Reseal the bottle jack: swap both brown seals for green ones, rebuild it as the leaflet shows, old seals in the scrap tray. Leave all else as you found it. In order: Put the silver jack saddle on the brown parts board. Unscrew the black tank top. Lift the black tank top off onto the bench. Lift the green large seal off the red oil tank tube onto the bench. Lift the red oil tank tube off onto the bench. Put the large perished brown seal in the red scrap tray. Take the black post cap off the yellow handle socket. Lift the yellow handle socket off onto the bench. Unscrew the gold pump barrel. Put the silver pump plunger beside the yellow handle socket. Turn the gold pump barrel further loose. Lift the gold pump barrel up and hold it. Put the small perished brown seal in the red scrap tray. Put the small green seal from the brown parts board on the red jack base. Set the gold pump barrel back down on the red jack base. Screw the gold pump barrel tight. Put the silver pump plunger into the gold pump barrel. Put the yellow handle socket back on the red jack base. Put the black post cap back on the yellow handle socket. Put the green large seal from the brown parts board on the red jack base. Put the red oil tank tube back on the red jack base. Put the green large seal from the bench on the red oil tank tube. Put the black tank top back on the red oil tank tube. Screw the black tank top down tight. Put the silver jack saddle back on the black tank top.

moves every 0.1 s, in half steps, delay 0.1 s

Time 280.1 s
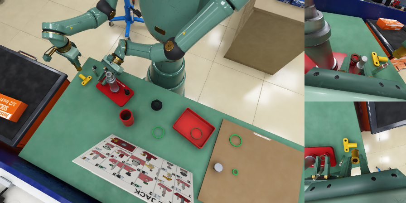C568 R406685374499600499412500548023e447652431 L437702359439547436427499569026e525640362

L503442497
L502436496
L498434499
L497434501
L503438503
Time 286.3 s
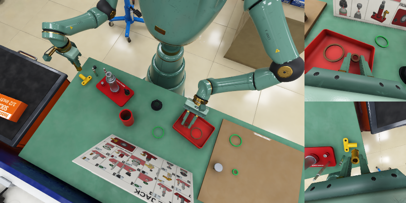C568 R406685374499600499412500548023e447652431 L545712302460564435414499551026e613620327

L500502500500500500512
hold
hold
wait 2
L502490501
L502476501
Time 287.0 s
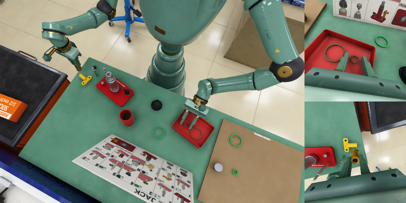C568 R406685374499600499412500548023e447652431 L545712302460564435414499551038e613620327

L501458498
L503448499
L502452501
L500464500
L500482500
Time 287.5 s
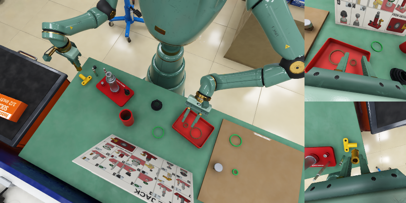C568 R406685374499600499412500548023e447652431 L545701302460564435414499551038e617614327

hold
hold
L511496489497498501500
L523494477497498503500
L541490463494496504500
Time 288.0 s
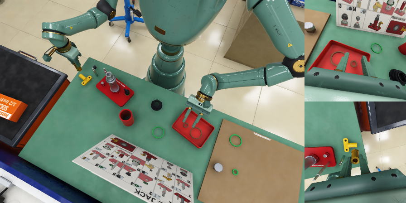C568 R406685374499600499412500548023e447652431 L547699301460564434414499551038e619613327

L553488455494496504500e525472508
L559488451492494503500
L557488448492494503500
L557490448492494503500
L557488446491496505500
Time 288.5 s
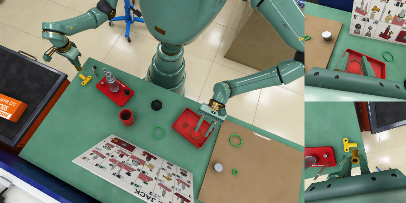C568 R406685374499600499412500548023e447652431 L560697288461558428412499547038e625607329

L558486449491496505500
L558486450494494504500
L553496451495494502500
L549508449495496502500
L545514449497496501500
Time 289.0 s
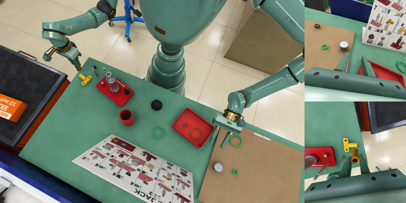C568 R406685374499600499412500548023e447652431 L574695274463552423410499543038e629603332

L545514449497494501500
L545514449496494500500
L545516449496496500500
L545516449497496501500
L547514450497494501500
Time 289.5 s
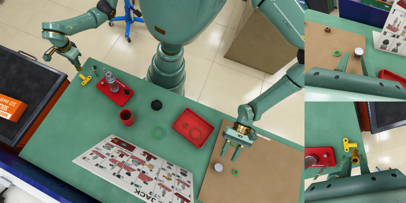C568 R406685374499600499412500548023e447652431 L586699261465550421408499540038e627606331

L547516450497494501500e477520488
L544514451497496501500
L537510459497496501500
L529508473497496501500
L515504485
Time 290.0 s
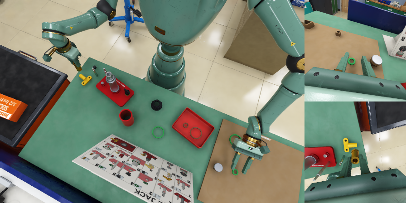C568 R406685374499600499412500547023e447652431 L596703248467547418407498536038e622612329

hold
L502500501
hold
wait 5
L500504500
L498512499
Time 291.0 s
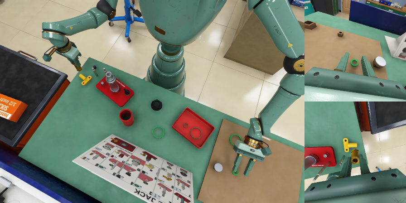C568 R406685374499600499412500548023e447652431 L598704247468547418407498536038e621614329

L496518498
L494520498
L496522498
L496524500
L496520498
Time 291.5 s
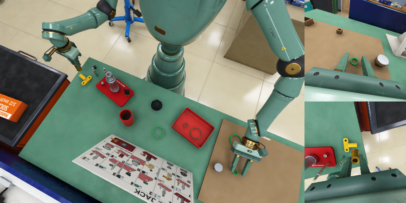C568 R406685374499600499412500548023e447652431 L597708247467547418407498536038e617618328

L497512497
L500508500
hold
hold
hold
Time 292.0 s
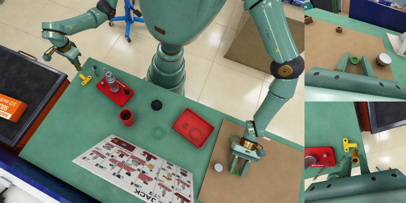C568 R406685374499600499412500548023e447652431 L596710246467546417407498536038e615621329

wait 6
L501506503
L500504504
hold
L501502503
hold
hold
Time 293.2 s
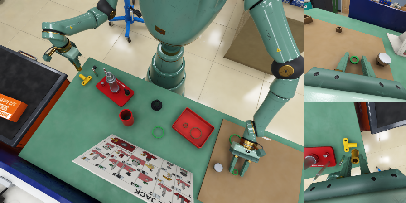C568 R406685374499600499412500548023e447652431 L596710247467546417407498536038e615621329

L500502500501500498493
hold
L502502501501500498493
hold
L502502501500500500493
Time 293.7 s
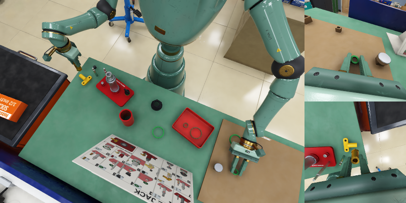C568 R406685374499600499412500548023e447652431 L596710247468546418407499536025e615621328

hold
L502502501500500500493
L502502501503500499504
hold
hold
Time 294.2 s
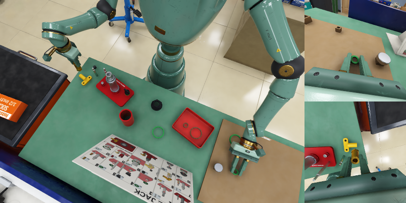C568 R406685374499600499412500548023e447652431 L596710247467546418407498536024e615621328

hold
hold
L502494501
L502486501
L500476500
L497470501
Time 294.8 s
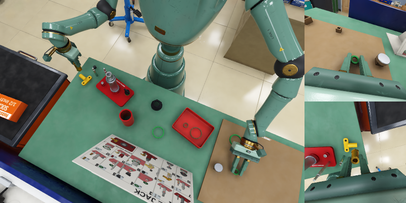C568 R406685374499600499412500547023e447652431 L596709247468547418407498536024e616619328

L497466503
L497464503
L497470501
L499480502
L499488502
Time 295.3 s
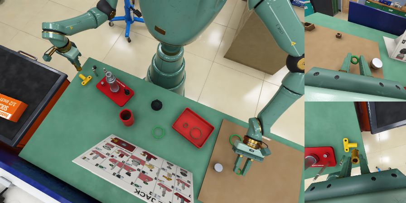C568 R406685374499600499412500548023e447652431 L595701247468547418407499536024e622612329

hold
hold
L502500501
L498500504
L488494512
L473486523498502499500
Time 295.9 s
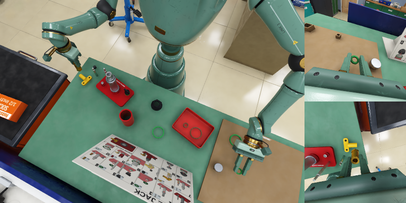C568 R406685374499600499412500548023e447652431 L595700248467547418407498536024e623611329

L454478542500504500500
L441474553500506500500
L435470557499508502500
L433470557499508502500
L433470557499506502500
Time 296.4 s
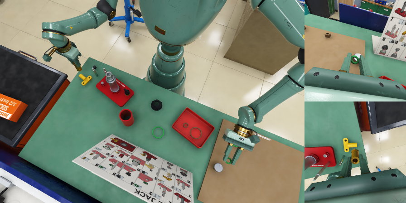C568 R406685374499600499412500548023e447652431 L582694259464547419408499540024e627606331

L432470558500506500500
L433468561500506500500
L431468560500508500500e498490495
L430472558499508502500
L429474555499506502500
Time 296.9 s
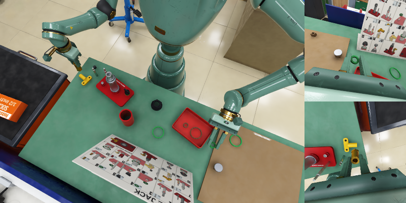C568 R406685374499600499412500548023e447652431 L564686275460547421411499545024e629602332

L430482558500506500500
L430488559500508500500
L430490559500508500500
L431490560500508500500
L429490561500508500500
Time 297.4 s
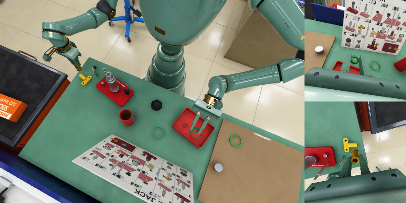C568 R406685374499600499412500548023e447652431 L546682290455547424414499550024e625606329

L427492561499506502500
L426492562500506500500e451536482
L425490564500508500500
L424488562500508500500
L426492562500506500500
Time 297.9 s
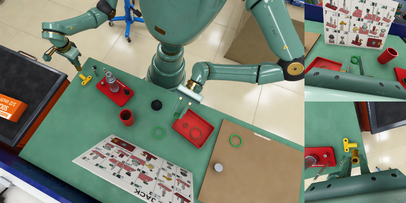C568 R406685374499600499412500547023e447652431 L527680306450547427417499556024e614614325

L426492562500506500500e434544492
L430492564499508502500
L429488561499508502500
L431488562502508501500
L429490561500506500500
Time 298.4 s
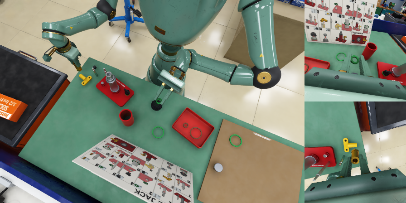C568 R406685374499600499412500548023e447652431 L508678322446546430421499561024e597626324

L427490561500506500500e423542513
L426490562500508500500
L426490562500508500500
L426496562500506500500
L427498561
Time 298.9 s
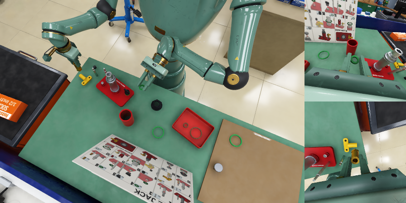C568 R406685374499600499412500548023e447652431 L489675338442547434424499566024e578637328

L426498558e419528538
L426500558502504501500
L425500555
L427500556500504500500
L427498554
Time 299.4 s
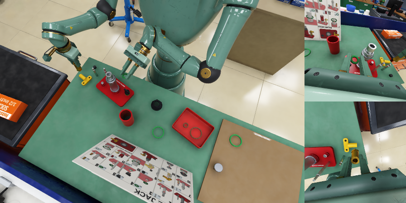C568 R406685374499600499412500548023e447652431 L469676353440547435426498567024e557645339

L427498554
L427498556502504501500
L426498552e429486544
L431502530
L436504503
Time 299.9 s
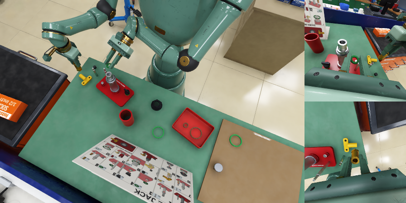C568 R406685374499600499412500548023e447652431 L450675366439547436427498568024e538645352

L446506478500502500500
L456508460
L469508461
L478506469
L489504485
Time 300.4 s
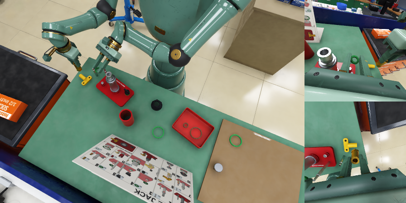C568 R406685374499600499412500548023e447652431 L437677360439547436427499569024e529639354

hold
L503500499
hold
hold
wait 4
L500506500
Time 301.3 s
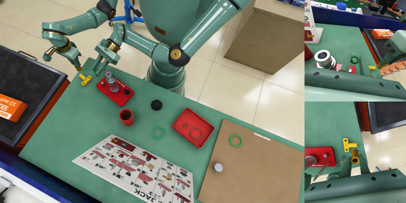C568 R406685374499600499412500548023e447652431 L437678358439547437428499569024e528638353

L502514501
L502524501
L502530501
L500532500
L500530500
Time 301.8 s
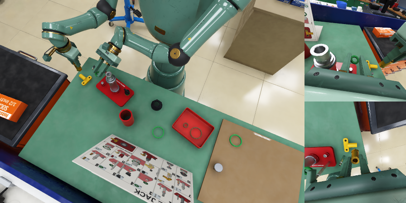C568 R406685374499600499412500548023e447652431 L437683358439547436427499569024e528639354

L500530500
L500532500
L502534501
L501534503
L502532501
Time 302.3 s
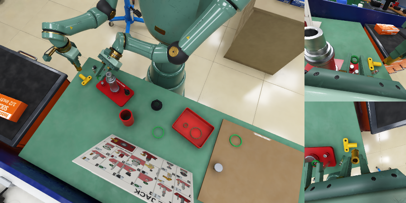C568 R406685374499600499412500548023e447652431 L437692358439547436427499569024e528640358

L500532500
L502532501
L501530503
L501524503
L502516501
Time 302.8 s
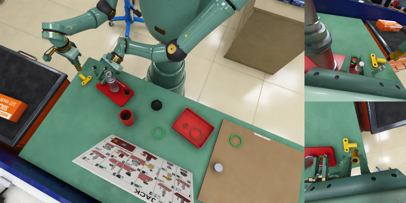C568 R406685374499600499412500548023e447652431 L436701358439547436427499569024e527641362

L503508499
hold
hold
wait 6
L500502500
L500504500
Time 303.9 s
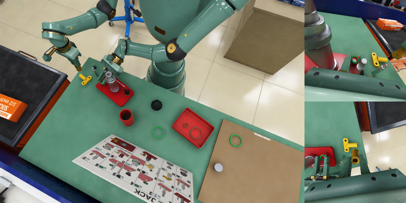C568 R406685374499600499412500548023e447652431 L437702358439547437428499569024e527642363

L502506501
L501508503
L501510503
L502508501e494496504
L502506501
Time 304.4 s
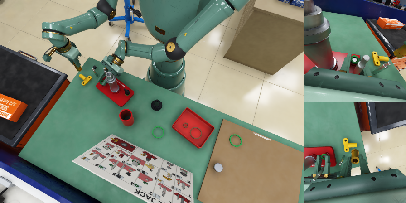C568 R406685374499600499412500547023e447652431 L437704358439547436428499569024e527642364

L503508499
hold
hold
hold
L502506501
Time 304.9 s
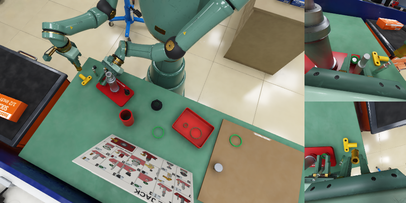C568 R406685374499600499412500548023e447652431 L436705358438546436428499569024e526641365

hold
L499496502
L500494500
L500494500
hold
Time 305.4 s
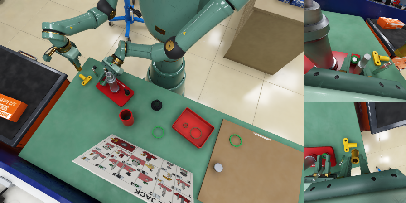C568 R406685374499600499412500547023e447652431 L436705358439547437428498569024e526641365

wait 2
L500502500
L500506500
L501508503
L501508503
L501506503
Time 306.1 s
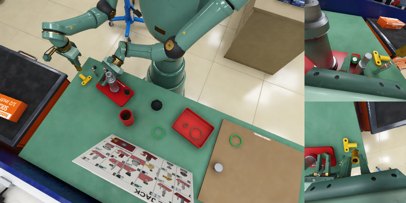C568 R406685374499600499412500548023e447652431 L436706358439547436427499569024e526642366

L501504503
L501504503
hold
hold
L501502503501500498515
